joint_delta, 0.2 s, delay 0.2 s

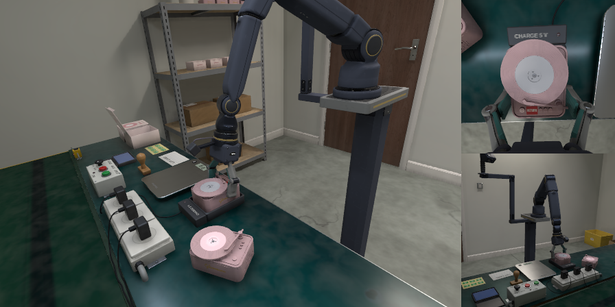R joints 19 54 4 104 3 9 -20, 557 -113 46, 22 0 -98, 0 -100 0, 85. Camera 861 389 407, -52 -75 -41, -80 60 -8

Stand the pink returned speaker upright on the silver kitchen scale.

R501442501521500536503489
